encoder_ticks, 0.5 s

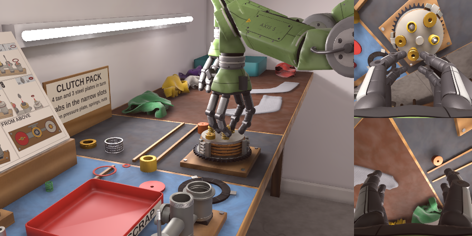R joints 22 -30 78 63 124 143 50, 415 -336 141, 0 0 -100, 63 78 0, 126, tips 18 -74 147, 18 74 146, -18 74 146, -18 -74 147. L joints -39 -39 83 58 46 -128 131, 348 -17 102, 0 0 -100, -69 -73 0, 26, tips 19 21 147, 18 -21 147, -18 -20 146, -18 20 146. Torso joints 786. Base. Camera 247 833 391, 25 -92 -29, -96 -26 -1
2304,1703,2930,2770,3454,3679,2616,126,18,-74,147,18,74,146,-18,74,146,-18,-74,147,1606,1605,2990,2713,2568,589,3542,26,19,21,147,18,-21,147,-18,-20,146,-18,20,146,786,0,0,2048

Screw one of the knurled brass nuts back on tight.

2304,1700,2942,2766,3446,3689,2609,126,18,-74,147,18,74,146,-18,73,147,-18,-74,147,1590,1595,3020,2690,2566,595,3915,4,19,9,143,18,-5,141,-18,-4,141,-18,3,142,781,0,0,2048
